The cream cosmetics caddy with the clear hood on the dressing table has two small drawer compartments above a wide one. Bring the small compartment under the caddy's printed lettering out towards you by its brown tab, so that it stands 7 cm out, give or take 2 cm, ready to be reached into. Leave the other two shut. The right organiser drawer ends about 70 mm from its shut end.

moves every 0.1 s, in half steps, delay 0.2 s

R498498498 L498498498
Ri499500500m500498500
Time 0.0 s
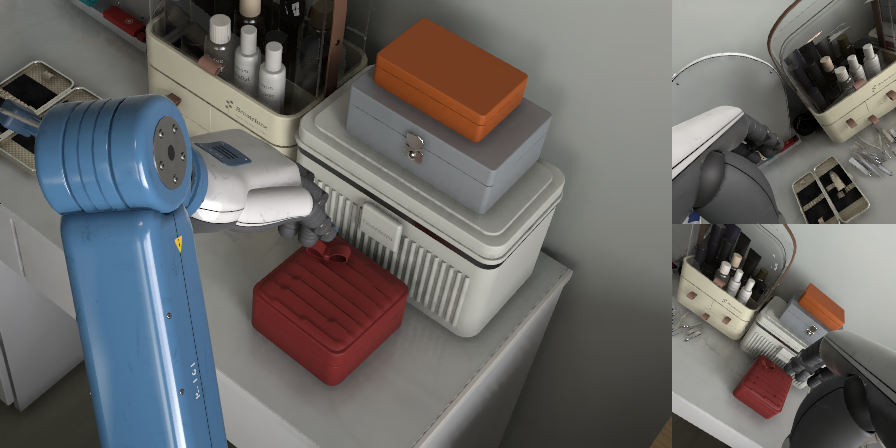C549 R491692403501600500562499578136t521485675i530648677m506649678r482650673l460647646e490713306 L415690495500600501437501422136t521515675i530352677m506351678r482350673l460353646e330715445

Ri497500500m500473498r500485502l500497502
Ri494500500m501437479r501441491l502469509
Ri493500499m502422446r502416458l509424494
Rm503444439r503428424l511413455
Rm502476456r501467433l506445432
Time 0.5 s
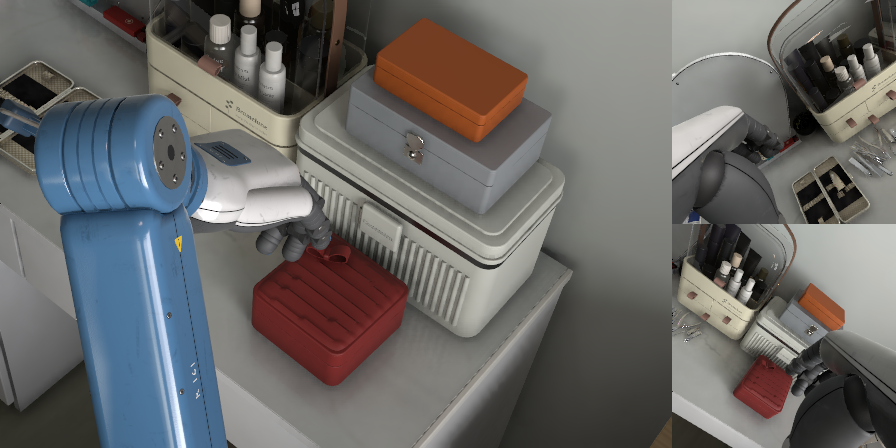C549 R491692403501600500562500578119t521485675i525648677m506601667r483609671l461627653e490713306 L415690495500600500437500422136t521515675i530352677m506351678r482350673l460353646e330715445

Rm501495483r501494464l502484451
Rm500498491l501501481
Ri499501500m500500493r501500498l501501494
R496502508504506500500t500503501i499498500l501501495
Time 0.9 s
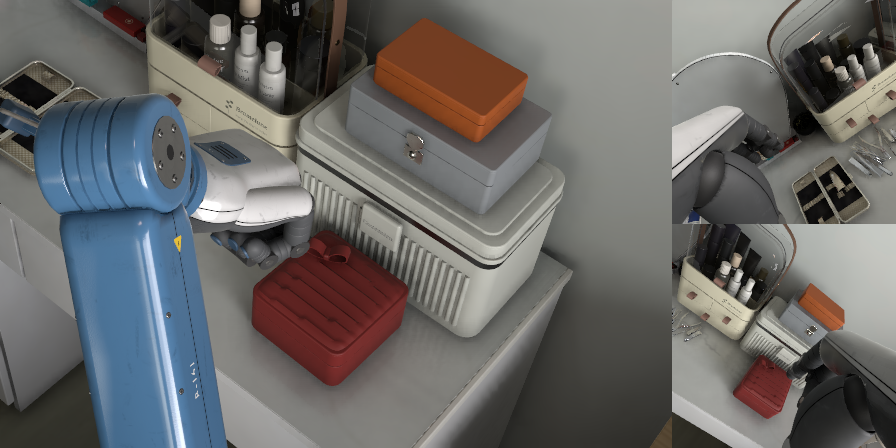C549 R491692403501600500562499578097t521484675i522643678m509562612r485557595l469554590e490713307 L415690495500600500437500422136t521515675i530352677m506351678r482350673l460353646e330715445

R488508522512516502500t500507501i500494500l500501496
R481516540520526502500t500510501i500491500
R477520552526534501500t500511501i500491500
R473524559528538501500t500510500i500490500
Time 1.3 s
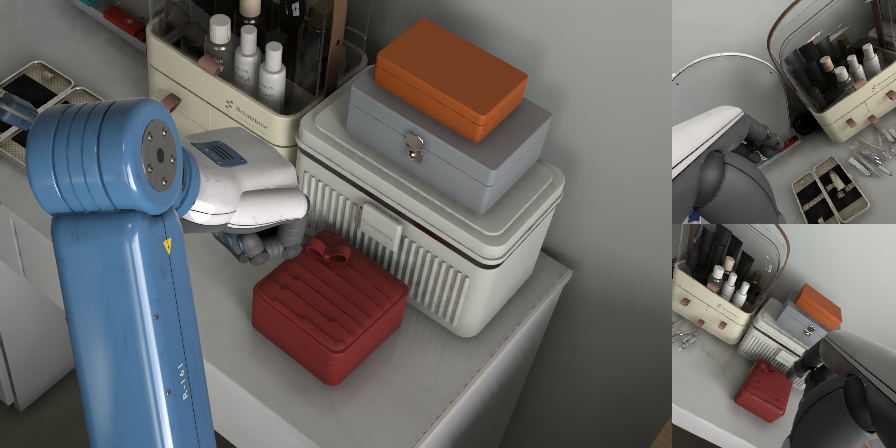C549 R489694407500600506568496573089t522489676i521638678m509562605r486557594l470555585e487714307 L415690495500600500437500422136t521515675i530352677m506351678r482350673l460353646e330715445

R473526563530540501500t500510500i500490500
R473528563530540501500t500511500i500489500
R475530563530540501500t500511500i500490500
R475530563530540501500t500511500i500489500
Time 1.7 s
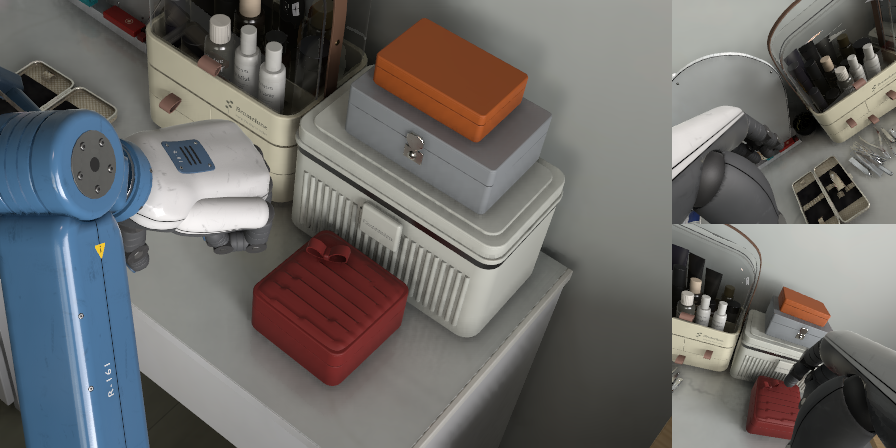C549 R485699421502597525586485549070t522503677i521626678m509562605r486557594l469555585e474722311 L415690495500600500437500422136t521515675i530352677m506351678r482350673l460353646e330715445

R477532562532540501500t500510500i500489500e418526520
R479534562532540501500t500510500i500489500e420522522
R481534562530540501500t500510500i500489500e419518528
R481534562530540501500t500510500i500489500e423512534
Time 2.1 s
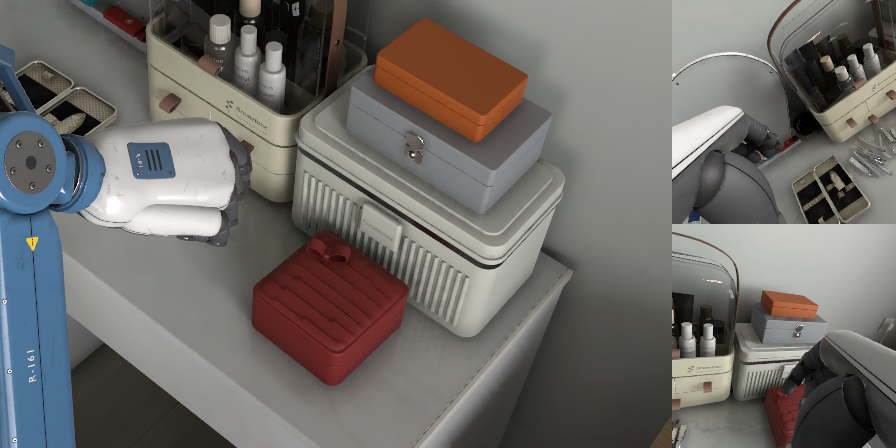C549 R481704433508591541595481523052t522514677i521614678m509562605r486557594l469555585e456729316 L415690495500600500437500422136t521515675i530352677m506351678r482350673l460353646e330715445

R485536562532540501500t500510500i500489500e457502535
R489540562532540501500t500510500i500489500e471498539
R495542562530540503500t500511500i500494500e459496549
R495542560530538503500t500506500i500499500e463492555
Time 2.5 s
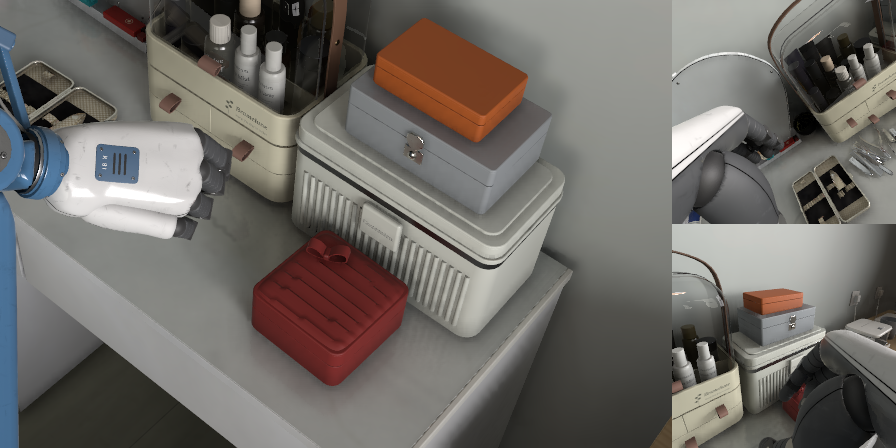C549 R479712450523579557597482486031t522528677i522599678m509562605r486557594l469555585e442731323 L414690495500600500437501422136t521515675i530352677m506351678r482350673l460353646e330715445

R499542560530538503500t500508498i501490497m500500499r500501498l501500498e493484560
R507542554528538503500t500501500i500498500m500500501r500500499l501500500e521478564
R513542546524534504500t499503500i499499500m500500501e533474563
R515534534520528504500t500507499i500496499m500500499r500500499l500500499e533476553
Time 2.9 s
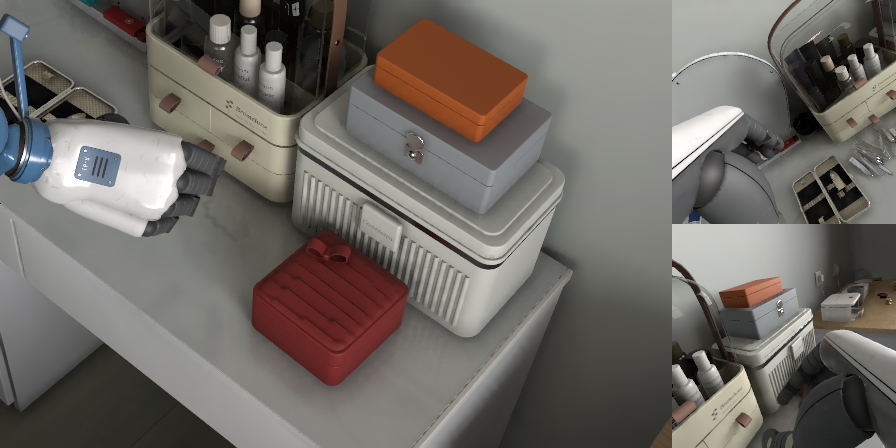C549 R479720462537567564591489459019t522537677i522594678m509562605r486557594l470555585e436730333 L415690495500600500437501422136t521515675i530352677m506351678r482350673l460353646e330715445

R514524524514520504500t501521495i502480494m500500496r500500496l500500496e531478543
R508512512508512504500t500499500i499501500m500501500r500500501l500500501e523484530
R504504504t500494502i499508502m500500502r500500502l500500502
hold
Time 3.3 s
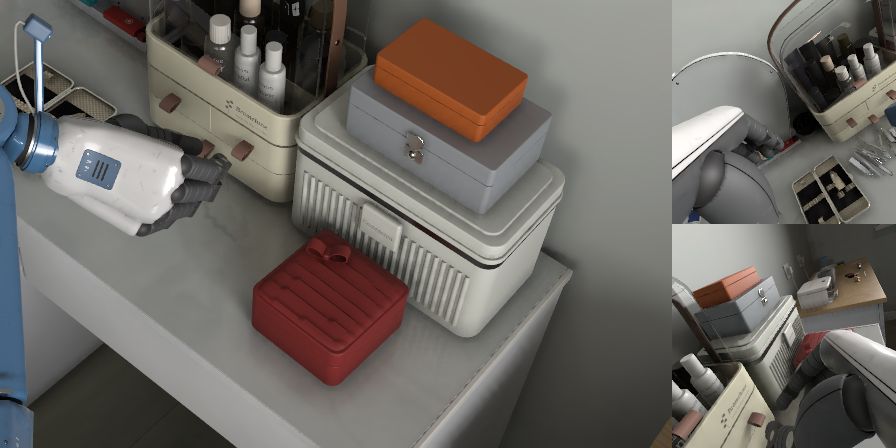C549 R483728471551557564579499438000t522551674i523580674m509562603r486557591l470556582e443725344 L415690495500600500437500422136t521515675i530352677m506351678r482350673l460353646e330715445

Rt500496501i499505501
Rl501500500
hold
R500498496
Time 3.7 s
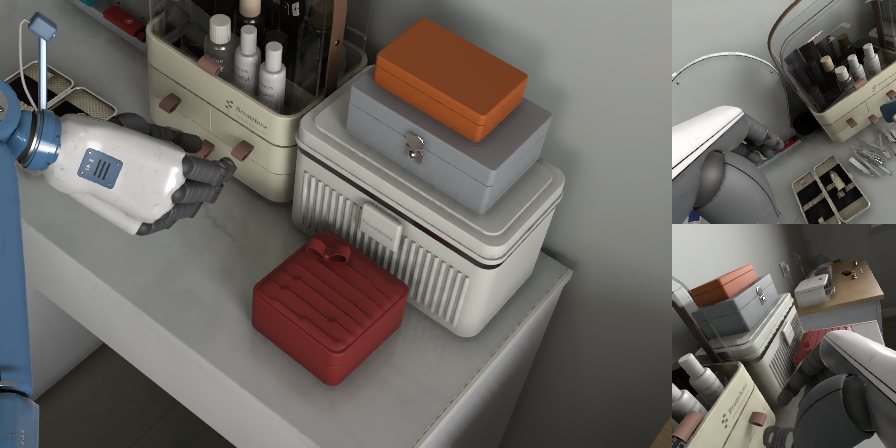C549 R483729471551557564578500438015t522540677i522592678m509562606r486557594l469555585e444724346 L415690495500600500437501422136t521515675i530352677m506351678r482350673l460353646e330715445

R502496494
hold
hold
R500498500
R508506506
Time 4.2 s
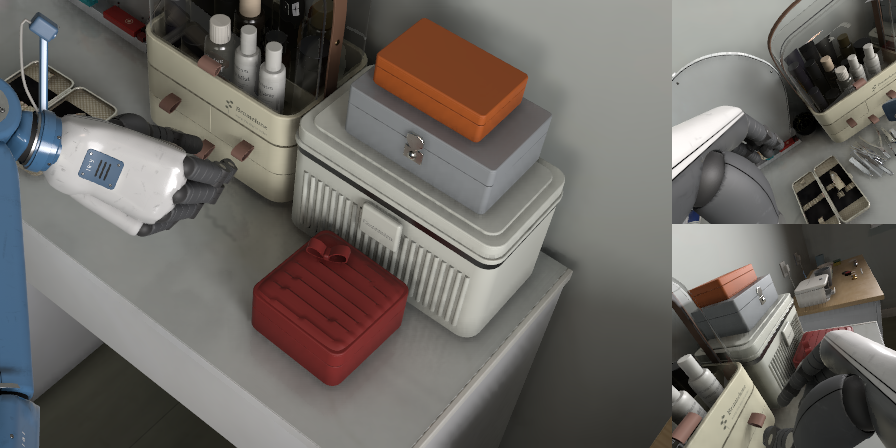C549 R483728471551558564578500438015t522540677i522592678m509562606r486557594l470555585e444724345 L415690495500600500437500422136t521515675i530352677m506351678r482350673l460353646e330715445

R518516514e510492514
R528524523e524486522
R533526529e525482526
R529518527e514484524
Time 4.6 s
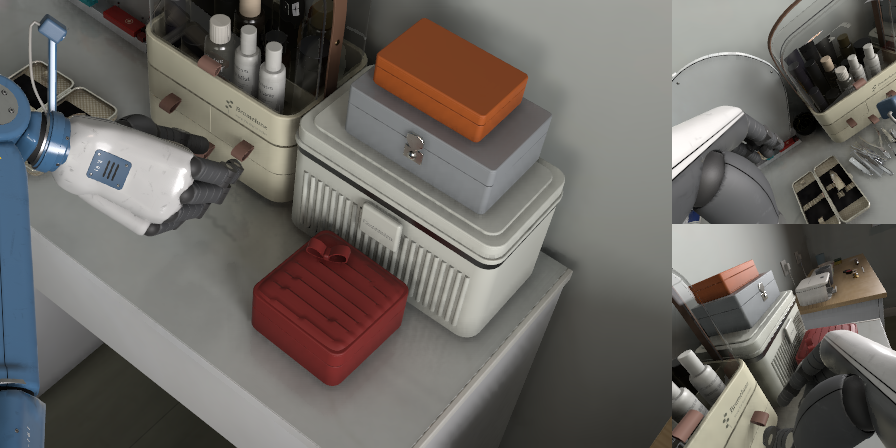C549 R486731473551557564578500438015t522540677i522592678m509562606r486557594l470555585e445723346 L415690495500600500437501422136t521515675i530352677m506351678r482350673l460353646e330715445

R518510518e506490518
R508502508
hold
hold
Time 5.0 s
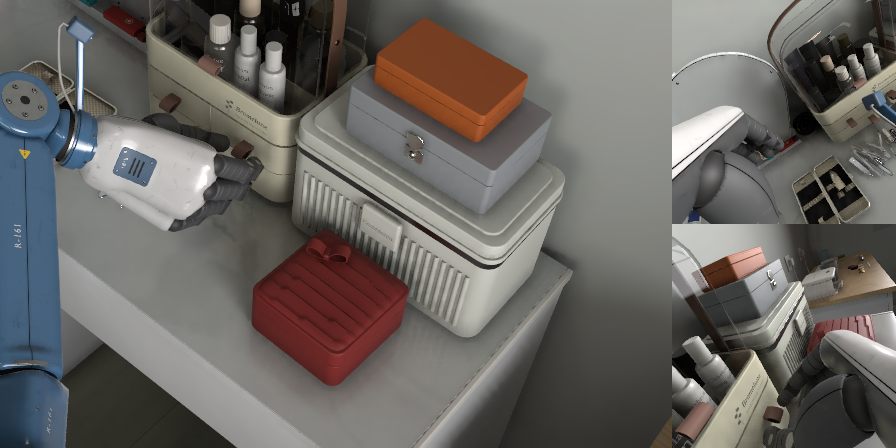C549 R491735479551557564578500438015t522540677i522592678m509562606r486557594l470555585e448721351 L415690495500600500437500422136t521515675i530352677m506351678r482350673l460353646e330715445

hold
R502498498t500502500i500499500
R502498500t500505500i500496500
hold
R500496498t499505500i500496500
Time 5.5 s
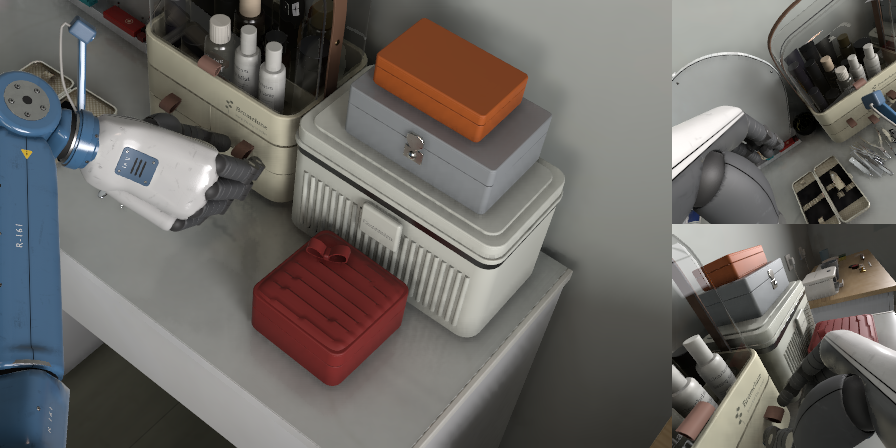C549 R491735479551557564578500438014t522541677i522591678m509562606r486557594l470555585e448721351 L415690495500600500437501422136t521515675i530352677m506351678r482350673l460353646e330715445

Rt499504500i500496500
Rt500504500i501496500
Rt500504500i500496500
Rt500504500i500496500
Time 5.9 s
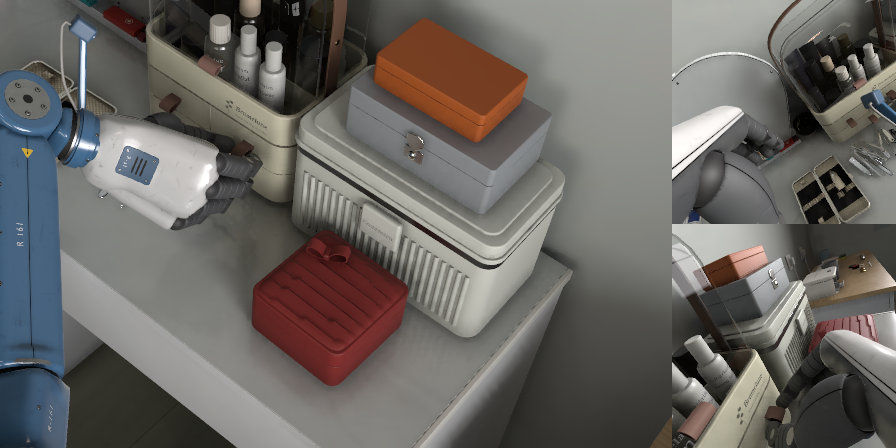C549 R491735479551557564578500438006t521547677i522586678m509562605r486557594l470555585e448721351 L415690495500600500437500422136t521515675i530352677m506351678r482350673l460353646e330715445

Rt500501500i500501500
Rt501505498i501495498m500500499r500500499l500500499
R496498492t501510497i502490497m500500496r500500496l500500496
R490498482t501514495i502485495m500499495l501500496
R481498472m500500495r500500496l501501496
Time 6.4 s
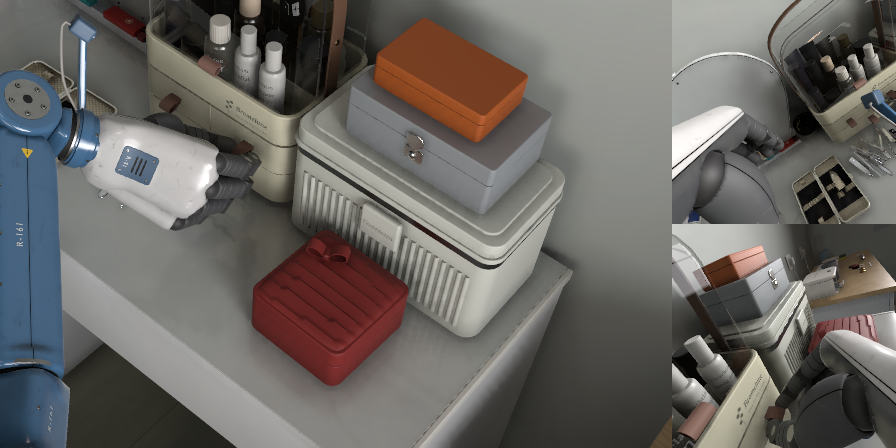C549 R491735479551557564578500438003t521549677i522585678m509562606r486557594l470555585e448721351 L415690495500600500437501422136t521515675i530352677m506351678r482350673l460353646e330715445

R475498468t501514496m500500495r500500496l501501496
R473498465i502487496m500500495r500500496e494510480
R473498465m500500496r500501496l501501497e496510478
R475498466m500500496r500501496l500501497e494510480
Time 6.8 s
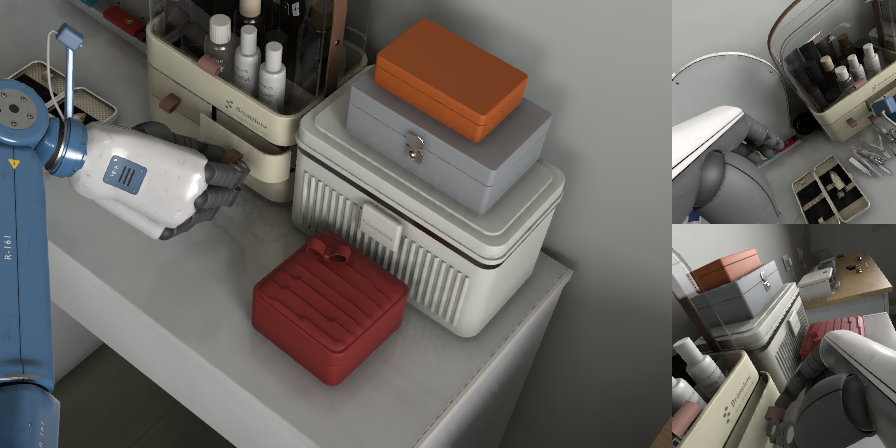C549 R488735475551558564578500438001t521550676i522583678m509562600r486557588l470556580e447723347 L415690495500600500437500422136t521515675i530352677m506351678r482350673l460353646e330715445

R477498470m500500496r500501496l500501497e492508482
R481498474e494506488
R488498480m500500496r499501497l500501497e496504492
R494498488e498502498
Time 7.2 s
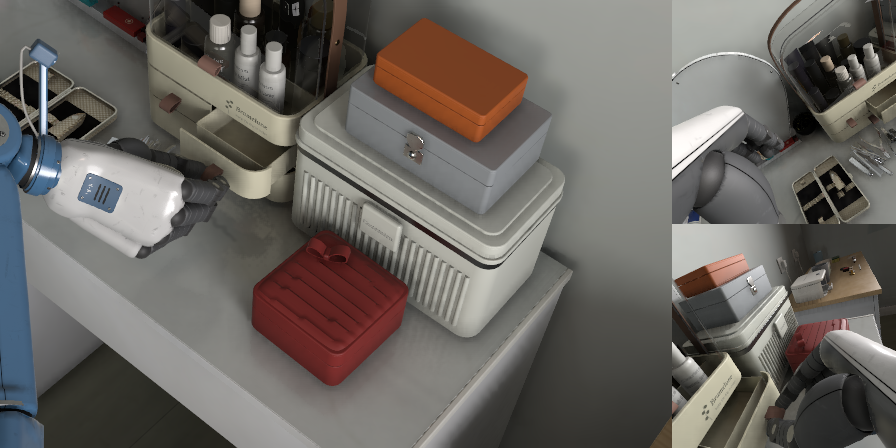C549 R482735468551558564578500438001t521551676i522583678m509562594r486558583l470558575e445725341 L415690495500600500437500422136t521515675i530352677m506351678r482350673l460353646e330715445

Rm500501497r499502498l500501498e500500504
hold
R500498498
Rt501510497i502490497m500501499r500501499
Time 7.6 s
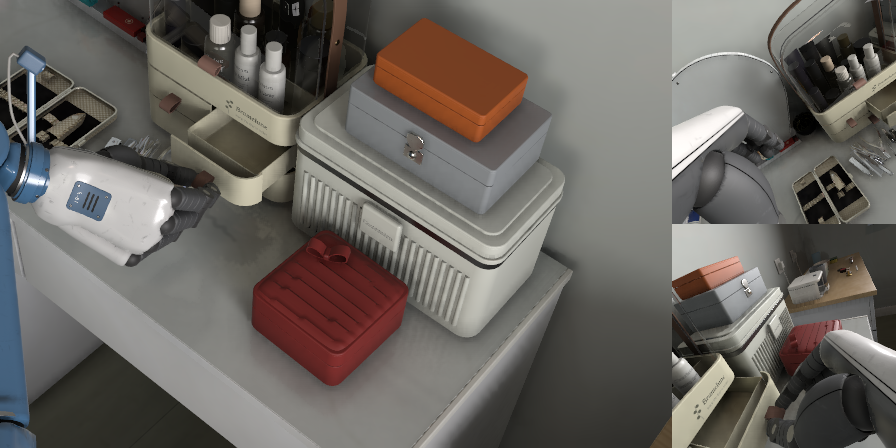C549 R480735466551557564578500438001t521551676i522583678m509562590r486558580l469559573e445726340 L415690495500600500437501422136t521515675i530352677m506351678r482350673l460353646e330715445

Rt500503499i500496499m499500500r500501500
R500498496t500499500i500501500m500499500r500499500
Rm500499501
Rt500499500i500501500
Ri500501500
R498498494t500497500i499503500
R490492482t500492500i499507500m500500503r500499503l501498503
R483484468t500489500i499510500m500496506r500499508l500498505
